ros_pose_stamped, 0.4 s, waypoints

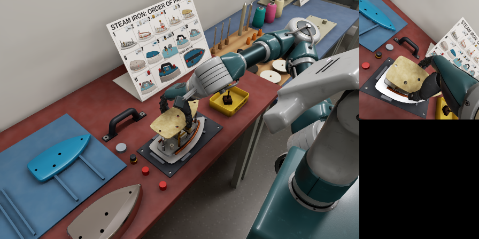R 434 -157 125, 0 0 -100, 99 -13 0, 80, tips 15 -1 125, 24 95 126, 6 93 125, -10 43 56, -22 42 51. Base. Camera 113 308 707, 38 -57 -72, -83 -56 0
pose: {position: {x: 0.4339, y: -0.1574, z: 0.1249}, orientation: {x: -0.752, y: -0.660, z: 0.002, w: 0.000}}
gripper: {position: 0.0803}
thumb: {thumb_x: 0.0151, thumb_y: -0.0011, thumb_z: 0.1247}
index: {index_x: 0.0236, index_y: 0.0949, index_z: 0.1259}
middle: {middle_x: 0.0064, middle_y: 0.0935, middle_z: 0.1254}
ring: {ring_x: -0.0097, ring_y: 0.0432, ring_z: 0.0556}
little: {little_x: -0.0220, little_y: 0.0420, little_z: 0.0507}
base: {forward: 0.0000, left: 0.0000, turn_left: 0.000}

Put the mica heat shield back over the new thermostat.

pose: {position: {x: 0.4312, y: -0.1629, z: 0.1141}, orientation: {x: -0.752, y: -0.659, z: 0.003, w: 0.000}}
gripper: {position: 0.0654}
thumb: {thumb_x: 0.0151, thumb_y: 0.0106, thumb_z: 0.1256}
index: {index_x: 0.0233, index_y: 0.0905, index_z: 0.1266}
middle: {middle_x: 0.0063, middle_y: 0.0860, middle_z: 0.1253}
ring: {ring_x: -0.0098, ring_y: 0.0434, ring_z: 0.0555}
little: {little_x: -0.0216, little_y: 0.0420, little_z: 0.0506}
